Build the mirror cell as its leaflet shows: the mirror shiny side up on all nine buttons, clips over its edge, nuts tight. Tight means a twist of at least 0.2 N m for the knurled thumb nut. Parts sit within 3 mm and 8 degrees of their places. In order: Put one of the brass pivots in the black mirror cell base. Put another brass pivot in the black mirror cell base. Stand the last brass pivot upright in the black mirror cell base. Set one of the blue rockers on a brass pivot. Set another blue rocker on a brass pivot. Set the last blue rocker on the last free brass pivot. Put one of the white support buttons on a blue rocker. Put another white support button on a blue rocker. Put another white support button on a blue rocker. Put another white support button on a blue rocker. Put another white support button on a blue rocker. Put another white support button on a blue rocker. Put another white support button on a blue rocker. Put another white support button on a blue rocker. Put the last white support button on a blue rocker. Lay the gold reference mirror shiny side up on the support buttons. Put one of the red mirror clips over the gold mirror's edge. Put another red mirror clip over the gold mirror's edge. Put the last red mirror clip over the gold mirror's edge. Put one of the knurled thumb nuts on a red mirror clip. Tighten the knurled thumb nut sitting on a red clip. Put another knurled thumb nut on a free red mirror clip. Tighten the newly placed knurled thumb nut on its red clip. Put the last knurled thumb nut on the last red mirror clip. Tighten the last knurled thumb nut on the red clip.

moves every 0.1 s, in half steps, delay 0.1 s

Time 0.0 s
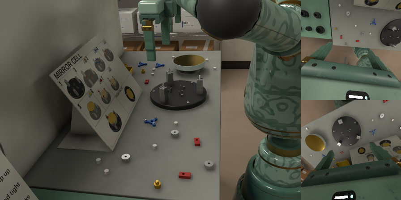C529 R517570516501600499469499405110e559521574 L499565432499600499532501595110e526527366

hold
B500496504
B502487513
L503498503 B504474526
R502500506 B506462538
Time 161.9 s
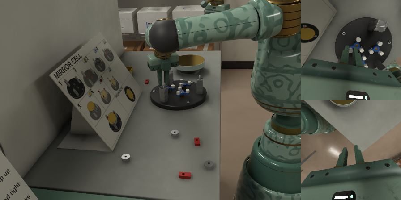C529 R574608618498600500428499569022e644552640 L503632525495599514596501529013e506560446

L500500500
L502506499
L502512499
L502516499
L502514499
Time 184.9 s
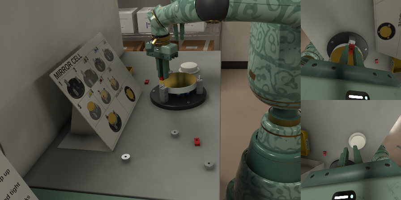C529 R525608597500600502594499533016e576559648 L502618508501600498425502566015e537543449

L502504499501500502500
hold
hold
hold
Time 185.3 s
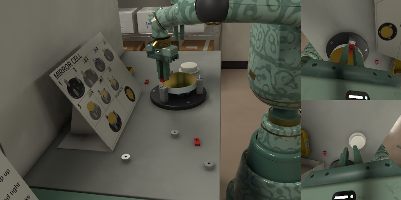C529 R525608597500600502594499533016e576559648 L502620508500600499425501566015e537544448

hold
L501502502
L501504502
L501508502
L500508503
L500508503
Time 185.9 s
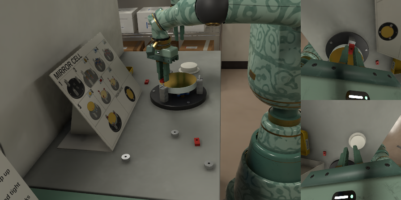C529 R525608597500600502594499533016e576559648 L502621509500600499425501566015e537545449

L500508500500502500500
L502510499
L500510500
L500510500
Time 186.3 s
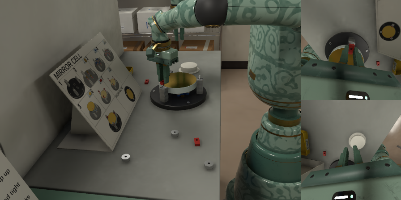C529 R525608597500600502594499533016e576559648 L502623509500600499425501566015e537546449

L500510500
L500508500
L503508500
L503510500
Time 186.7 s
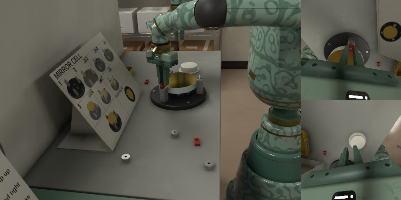C529 R525608597500600502594499533016e576559648 L502625509500600499425501566015e537548450

L502510499
L502506499
L502502499
hold
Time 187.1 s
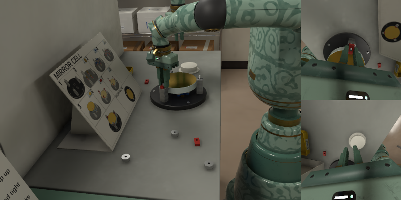C529 R525608597500600502594499533016e576559648 L502627509500600499425501566015e537549450

hold
L500500500500500500514
L500500500500500500509
hold
hold
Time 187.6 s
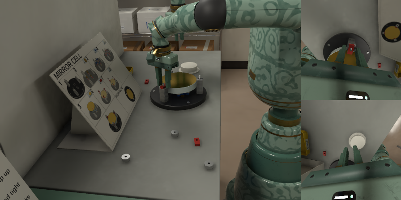C529 R525608597500600502594499533016e576559648 L502627509500600499425501566028e537549450

L502494499
L502484499
L504468492500496500500
L509452477500492500500
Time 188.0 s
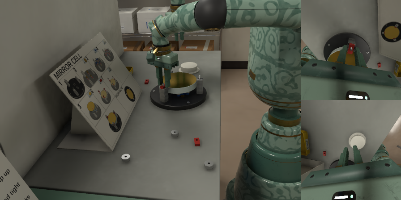C529 R525608597500600502594499533016e576559648 L502626509500600499425501566024e537548449

L518458449500484500505
L528480415500474500500
L536504393500468497503
L538518386500466497500
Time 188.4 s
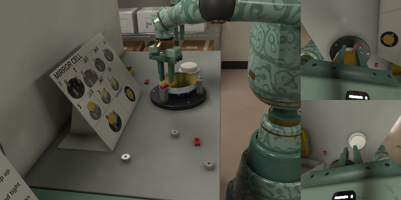C529 R525608597500600501594499533016e576559648 L506619499500600499418500557029e539541439

L541526386499466498500
L544528386499466498500
L542528385499466498504
L541528386500466500500
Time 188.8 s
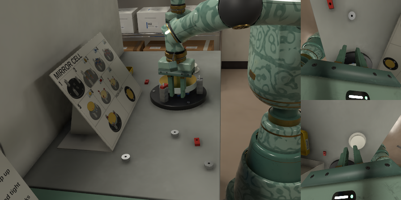C529 R525608597500600501594499533016e576559648 L514623475501600499407501536027e548540418

L539530390500466500500
L534532402499470498500
L528532420499476498500
L520532439499482498500
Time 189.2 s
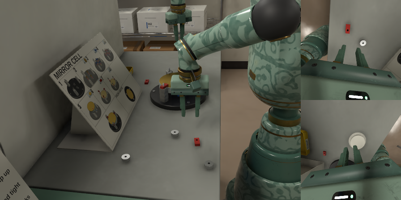C529 R525608597500600502594499533016e576559648 L522629452501600500401501513031e560543401

L511530463499490498500
L506526485
L503520495498498501500
hold
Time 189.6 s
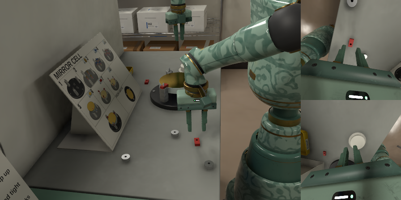C529 R525608597500600502594499533016e576559648 L525636444502600500400502505031e565547396

hold
hold
L500510500
L500520500
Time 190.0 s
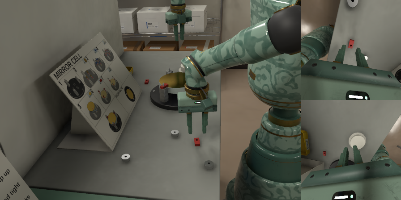C529 R525608597500600502594499533016e576559648 L525637443501600500400501504031e565547396

L500530500
L503534500500498500500e496530501
L503532500e499532498
L500522500
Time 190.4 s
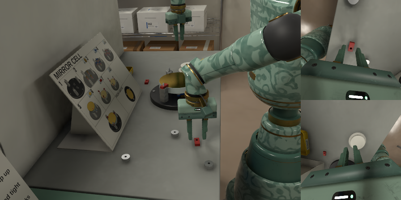C529 R525608597500600502594499533016e576559648 L525644444501600499400502503031e564551396

L500510500
L501504502
hold
hold
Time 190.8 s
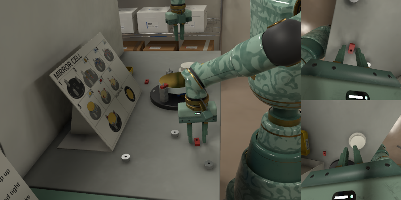C529 R525608597500600502594499533016e576559648 L525646444501600499400501503031e563554396

L500498500500500500469
hold
hold
hold
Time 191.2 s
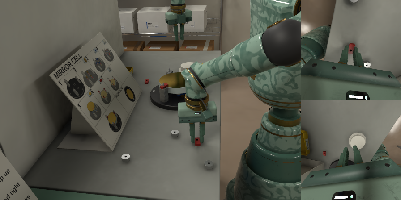C529 R525608597500600502594499533016e576559648 L525646444501600499400501503015e563554396

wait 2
L500486500
L501472504500504500500
L507458528500518500500
L512452555500536500500
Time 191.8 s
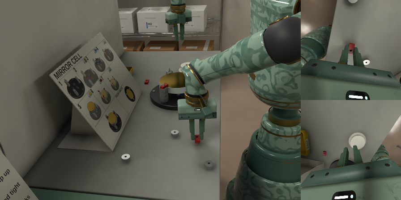C529 R525608597500600502594499533016e576559648 L525642444501600499400501505015e564552396

L515454584500554500500
L515460599500564500500
L517464605502568499500
L518462607502570499500
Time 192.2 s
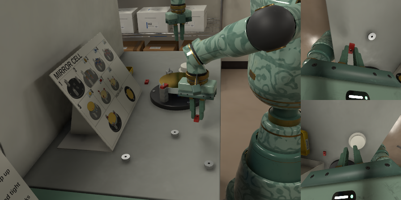C529 R525608597500600502594499533016e576559648 L527633463500600499410501544015e557548403

L520464606500568500500
L520464606500568500500
L520464606502568499500
L518464604502568499500
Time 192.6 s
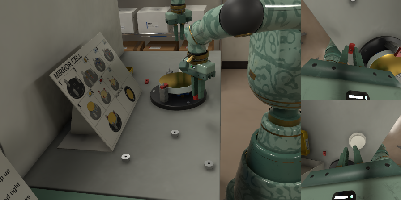C529 R525608597500600502594499533016e576559648 L531626485500600498443502582015e547544418

L518464607500570500500
L518464607500568500500
L516466601502564499500
L514472589503558500500
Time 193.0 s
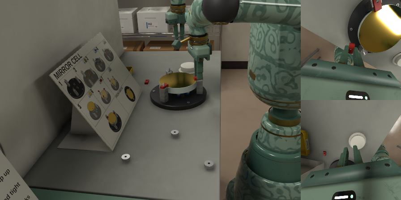C529 R525608597500600502594499533016e576559648 L535618508500600498489502599015e540541437

L512488565503544500500
L510506544501530502500
L504520520500516500500
L502522506500506500500
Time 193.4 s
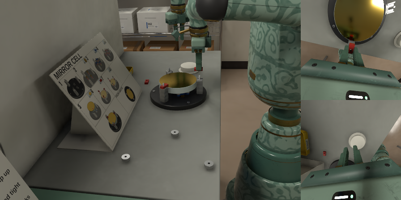C529 R525608597500600502594499533016e576559648 L537617521499600499519501598015e537543450

L500514500
L502506499
hold
hold
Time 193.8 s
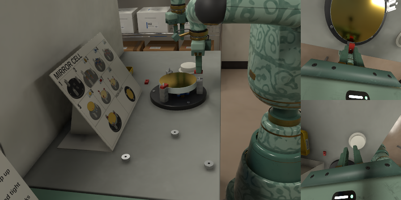C529 R525608597500600502594499533016e576559648 L537620522500600499520501598015e537545452

hold
L502502499
L502506499
L502508499
L502510499500502500500
L502510499
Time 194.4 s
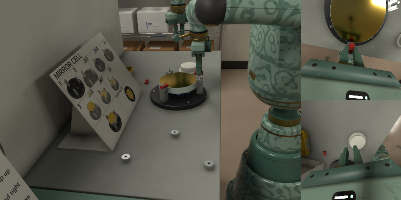C529 R525608597500600502594499533016e576559648 L537621521500600499520501598015e537546452

L503508500
L501508502
L501510502
L500512500
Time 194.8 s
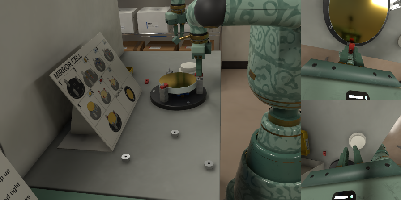C529 R525608597500600502594499533016e576559648 L537623522499600499521501598015e537547452

L500512500
L502510499
L502508499
L502508499
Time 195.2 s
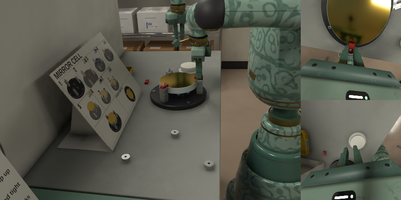C529 R525608597500600502594499533016e576559648 L537625522500600499521501598015e536549452

L502508499
hold
hold
hold
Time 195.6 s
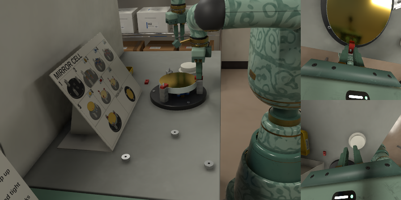C529 R525608597500600502594499533016e576559648 L537626521499600499521501598015e536550452

L500510497
hold
hold
L499510496
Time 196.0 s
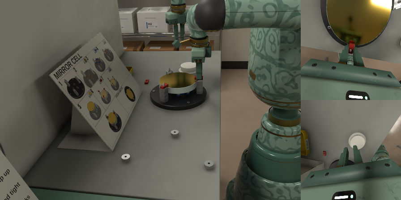C529 R525608597500600502594499533016e576559648 L537626521499600499521501598015e536550452

L501512494
hold
L499514496
L500516497
L500518497
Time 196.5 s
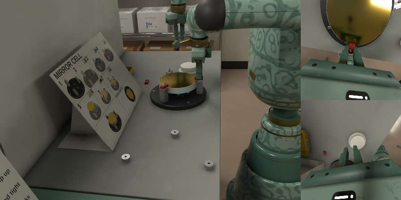C529 R525608597500600502594499533016e576559648 L537626521499600500521500598016e536550451

L500514500
hold
hold
hold
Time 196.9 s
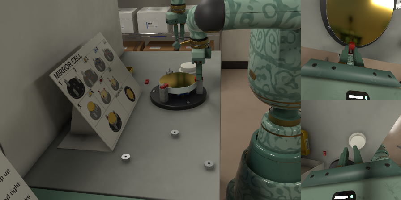C529 R525608597500600502594499533016e576559648 L537627521499600499521501598015e536551452

L500500500
hold
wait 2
L500500500500500500514
L500500500500500500509
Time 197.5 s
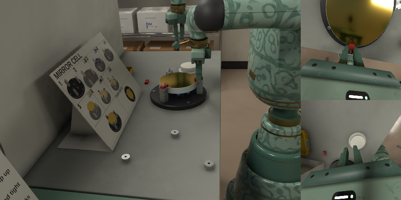C529 R525608597500600502594499533016e576559648 L537627521499600499521501598015e536550452

hold
hold
hold
R495502494500502500500 L502492499
R484508487500506500503 L503484497
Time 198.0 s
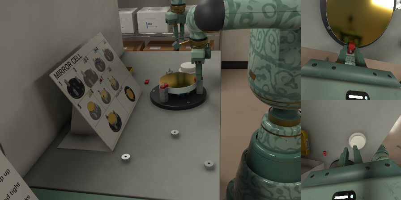C529 R525608597500600502594499533016e576559648 L537627521500600499521501598024e536551452

R466516471500512500500 L501460486
R446524456500518500504 L496432470
R429534442500524500500 L492434434
R416544432500528500504 L494462396
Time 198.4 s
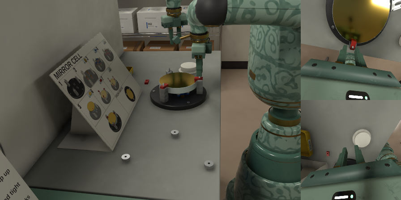C529 R519611592501600501597499525023e568561643 L537619518499600499521501598024e537545448

R408548426501530502500 L493486371
R407548421501532502505 L492492361e549504364
R411546426500532503500 L492494359e561514367
R416544429500530503500 L495494359
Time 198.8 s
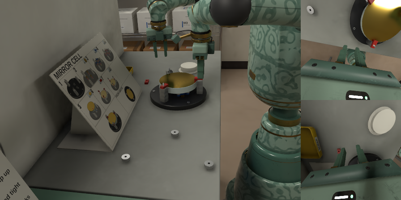C529 R500621577502600502600498504032e551567627 L535614495499600499521501598024e544541424

R434544445500522503500 L493496363
R454540463500514503500 L490494366
R476538483500510503500 L493494366
R491530495 L494494367
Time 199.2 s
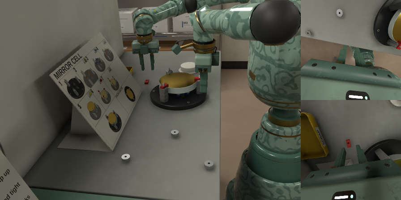C529 R487630566502600501599498487032e541574611 L533613466499600500521500598024e561545399

R497520500 L494494373
R500508500 L493494384
L496494410
L497496440
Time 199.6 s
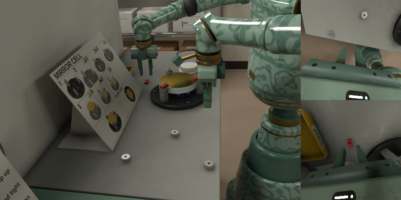C529 R485635565501600501599499485032e541576609 L531611440499600500521500598024e580548386

L499498470
L501500489
hold
hold
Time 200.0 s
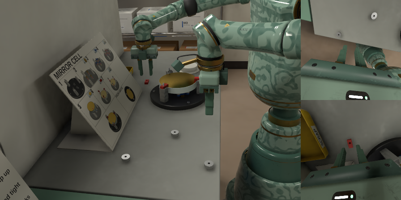C529 R485635565501600501599499485032e541576609 L531611432500600499521501598024e586550383

R501508502 L500500500
R501518504
R499528506
R499532506500502500500
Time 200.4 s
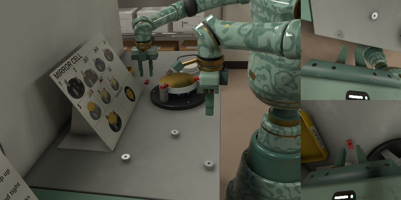C529 R485637565501600501599499485032e541577609 L531611432500600499521501598024e586550383

R501530504
R501524502
R501512502
R501504502
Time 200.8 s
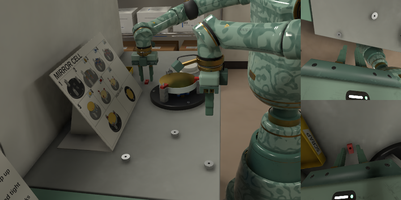C529 R485643566501600501599499485032e542580608 L531611432500600499521501598024e586550383

hold
hold
R500498500500500500468
hold
hold
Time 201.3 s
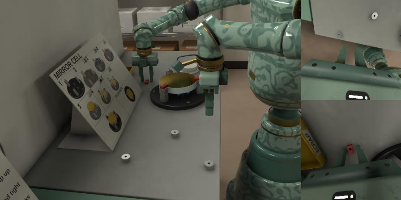C529 R485644566501600501599499485032e542581608 L531611432500600499521501598024e586550383

R501500502
hold
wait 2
R502486499
R503468497500498500500
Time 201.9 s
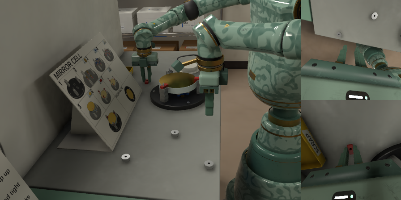C529 R485643566501600501599499485016e542581608 L531611432500600499521501598024e586550383

R515442490500492500500
R532424482500484500500
R555414463500470500500
R575416449500460497500
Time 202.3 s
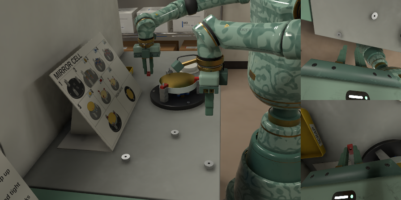C529 R489631563500600501600500493016e542575612 L531611432500600499521501598024e586550383

R584424441500454497500
R582436443500456497500
R570458450500462497500
R553480461500470497500
